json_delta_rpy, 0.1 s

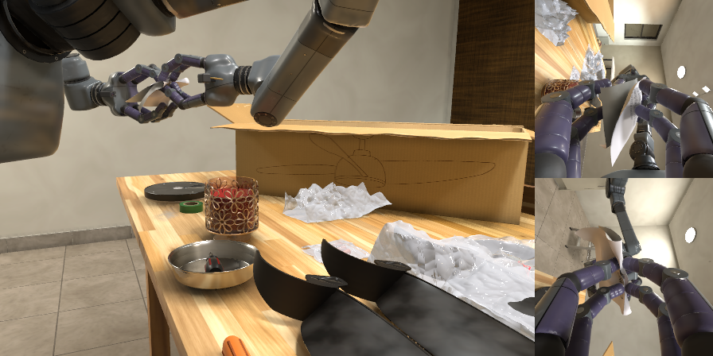R 480 -60 330, 0 100 0, 0 0 100, 0, tips 22 -11 174, 22 7 173, -22 10 174, -22 -8 173. L 522 -20 302, 0 -100 0, 0 0 100, 39, tips 22 30 175, 22 -27 174, -22 -28 174, -22 27 174. Camera -379 -660 296, 91 38 -18, 39 -92 0

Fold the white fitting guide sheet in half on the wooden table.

{"left": {"position": {"x": 0.2, "y": 0.8, "z": 3.7}, "grip": 0.15, "thumb": {"thumb_x": 0.0, "thumb_y": 15.4, "thumb_z": 6.2}, "index": {"index_x": 0.0, "index_y": -23.8, "index_z": 10.1}, "middle": {"middle_x": 0.0, "middle_y": -23.6, "middle_z": 10.0}, "ring": {"ring_x": 0.0, "ring_y": 23.6, "ring_z": 10.1}}}
